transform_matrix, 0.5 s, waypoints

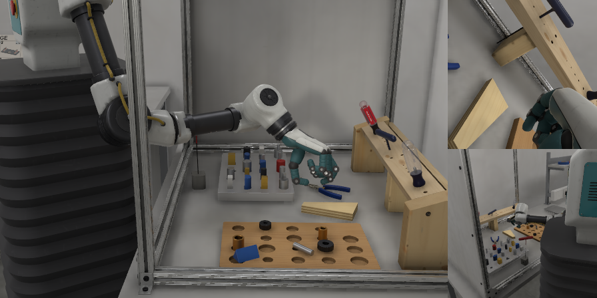R 422 -481 860, -9 -30 -95, 83 -55 9, 13, tips 17 27 107, 18 67 108, 6 44 74, -10 40 66, -21 39 59. Base. Camera -284 -1327 1315, 46 83 -32, 87 -49 -1
matrix: 0.550 0.830 -0.093 0.422 0.779 -0.551 -0.299 -0.481 -0.300 0.092 -0.950 0.860; gripper: 0.013; thumb: 0.017 0.027 0.107; index: 0.018 0.067 0.108; middle: 0.006 0.044 0.074; ring: -0.010 0.040 0.066; little: -0.021 0.039 0.059
base: 0.000 0.000 0.000

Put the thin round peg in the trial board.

matrix: 0.910 0.385 -0.152 0.388 0.376 -0.923 -0.082 -0.511 -0.172 0.017 -0.985 0.863; thumb: 0.017 0.028 0.106
